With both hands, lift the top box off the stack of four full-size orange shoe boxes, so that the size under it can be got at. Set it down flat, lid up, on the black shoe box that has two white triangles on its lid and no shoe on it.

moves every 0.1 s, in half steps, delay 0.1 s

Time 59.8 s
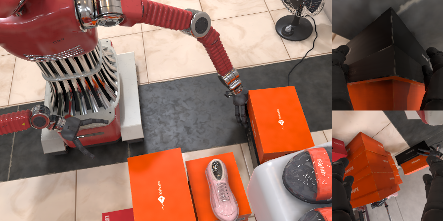C558 R404787399574567493536469588126t518426647i518574647m482574646r482426647e283729384 L572839452548580464560500580126t518574647i518427647m482420644r482574647e507718482

L466494513m500532509
L444490529m500529507
L432482535m500518503r500483503
L425468529m500495499r500494501
L424454519m500479495r500515497
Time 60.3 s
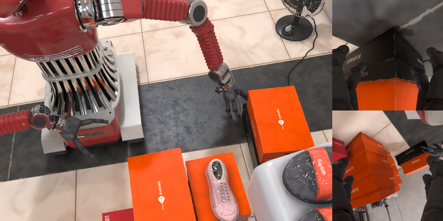C558 R405787399574567493536469588126t518426647i518574647m482574646r482426647e283729384 L557836459548580464560501580126t518574647i518427647m482450653r482549653e505711496

L422442511m500477495r500522495
L421438509m500484496r500521495
L420434506m500493497r500512496
L423436504r500506498
L430442504m500499499
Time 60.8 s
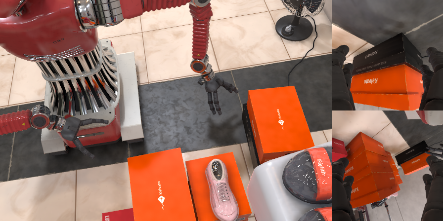C558 R405787399574567493536469588126t518426647i518574647m482574646r482426647e283729384 L536820461547580464559501580126t518574647i518427647m482427647r482573647e512692499

L444452502
L462468500
L485484499
hold
hold
